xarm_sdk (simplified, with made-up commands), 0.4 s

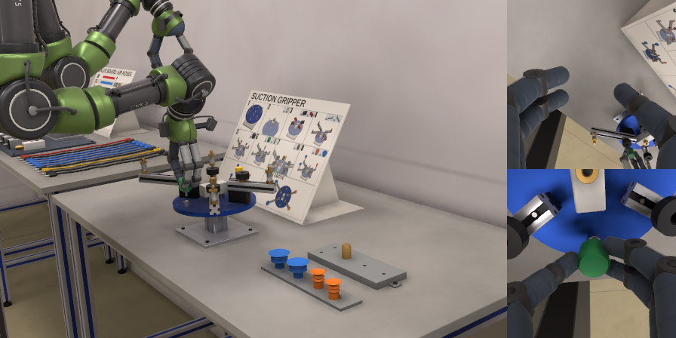R 354 -53 138, 0 -2 -100, 25 -97 2, 19, tips 0 -18 145, 12 18 146, -12 18 146. L 429 347 346, 0 0 -100, 81 -58 0, 40, tips 0 29 146, 12 -28 147, -12 -28 147. Base. Camera 76 -1347 490, 31 92 -25, 94 -33 -5
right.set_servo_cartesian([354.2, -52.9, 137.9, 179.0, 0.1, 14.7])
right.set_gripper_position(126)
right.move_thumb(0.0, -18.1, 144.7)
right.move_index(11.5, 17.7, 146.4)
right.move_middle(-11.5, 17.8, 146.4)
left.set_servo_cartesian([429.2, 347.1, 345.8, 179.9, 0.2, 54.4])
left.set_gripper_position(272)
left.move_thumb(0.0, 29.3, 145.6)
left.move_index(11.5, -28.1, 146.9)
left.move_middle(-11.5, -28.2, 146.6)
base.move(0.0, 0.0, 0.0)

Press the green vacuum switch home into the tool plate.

right.set_servo_cartesian([353.7, -54.5, 128.6, 179.8, 0.9, 14.7])
right.set_gripper_position(26)
right.move_thumb(0.0, -9.2, 141.8)
right.move_index(11.5, 10.2, 144.4)
right.move_middle(-11.5, 10.1, 144.2)
left.set_servo_cartesian([429.3, 347.2, 345.8, 180.0, 0.2, 54.4])
left.set_gripper_position(275)
left.move_thumb(0.0, 29.5, 145.6)
left.move_index(11.5, -28.2, 146.8)
left.move_middle(-11.5, -28.5, 146.7)
base.move(-0.1, -0.1, 0.0)
